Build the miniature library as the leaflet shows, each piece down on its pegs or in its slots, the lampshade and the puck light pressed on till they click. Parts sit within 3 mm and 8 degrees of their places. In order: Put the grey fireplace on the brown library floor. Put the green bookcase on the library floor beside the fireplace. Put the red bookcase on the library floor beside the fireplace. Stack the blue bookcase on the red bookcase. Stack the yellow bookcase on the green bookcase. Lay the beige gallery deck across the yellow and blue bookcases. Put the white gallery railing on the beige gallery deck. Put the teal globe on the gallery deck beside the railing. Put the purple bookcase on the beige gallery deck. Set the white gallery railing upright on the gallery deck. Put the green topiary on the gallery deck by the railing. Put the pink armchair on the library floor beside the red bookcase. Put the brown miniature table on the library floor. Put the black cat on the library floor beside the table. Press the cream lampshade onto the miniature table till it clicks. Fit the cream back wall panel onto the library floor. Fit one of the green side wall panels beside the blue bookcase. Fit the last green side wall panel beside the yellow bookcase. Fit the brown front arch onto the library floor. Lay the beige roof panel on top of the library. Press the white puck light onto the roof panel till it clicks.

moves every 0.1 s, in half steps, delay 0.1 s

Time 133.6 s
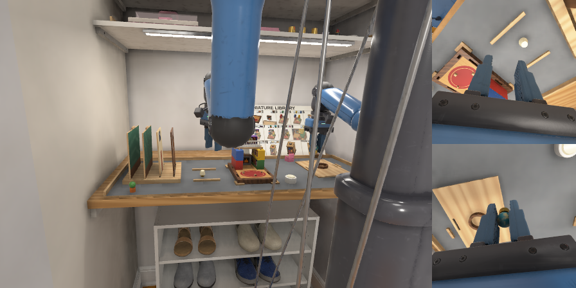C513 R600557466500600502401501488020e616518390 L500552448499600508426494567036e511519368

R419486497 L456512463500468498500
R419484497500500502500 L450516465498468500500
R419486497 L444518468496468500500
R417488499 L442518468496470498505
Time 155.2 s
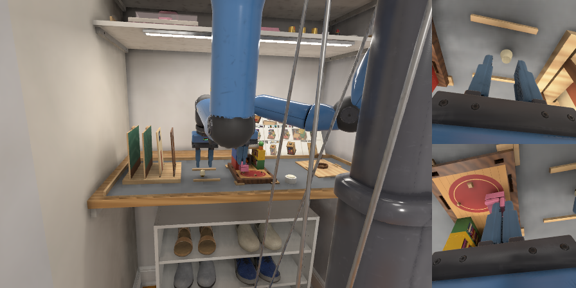C513 R527567456498599514401500485006e593514401 L492570456496598517401499485036e511519368

hold
hold
R500502502
R500504502500500502500
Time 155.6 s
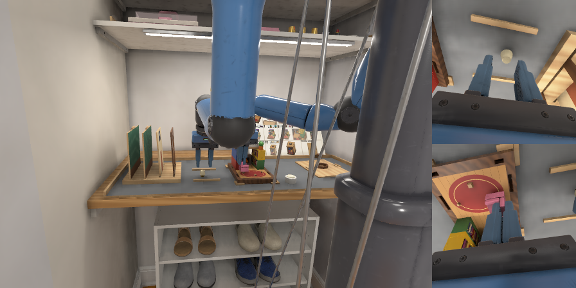C513 R527567456498599514401500485006e593514401 L492570456496598517401499485036e511519368

R500504502
R500504500
R500502500
hold
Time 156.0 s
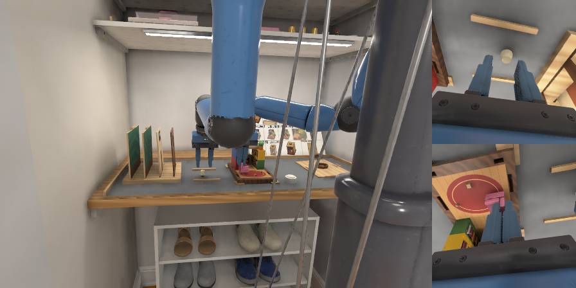C513 R527568457497599514401499485006e594514401 L492570456496598517401499485036e511519368

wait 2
R500502500
R500504500
hold
R500502498
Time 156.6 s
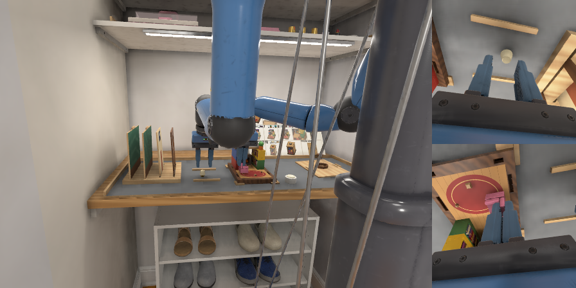C513 R527568457497599514401499485006e593514401 L492570456496598517401499485036e511519368

R500504500
hold
hold
R500502500
